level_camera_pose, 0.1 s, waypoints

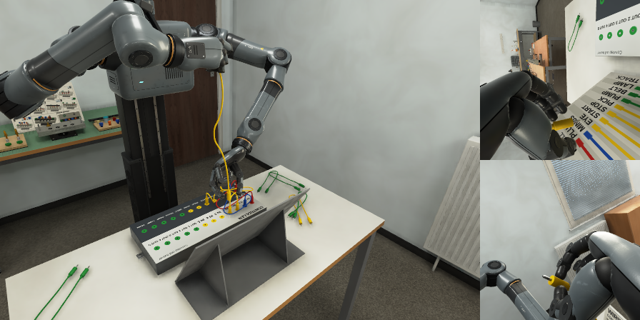R -56 112 738, 18 44 88, 98 -17 -11, 1, tips 17 33 107, 25 56 108, 6 45 65, -13 42 57. L -21 489 721, 20 68 -71, 97 -4 23, 35, tips 17 -21 124, 26 -73 124, 6 -73 125, -13 -40 67. Base. Camera 763, 1 46 89, 100 -2 0
R486528434518544588598483489001t500500500i500500500m500500500r500500500 L495622430520568429597496523035t500500500i500500500m500500500r500500500 B500500500

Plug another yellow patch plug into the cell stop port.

R486528434518544588598483489000t501503499i500496498 L495622431520568429597496524035
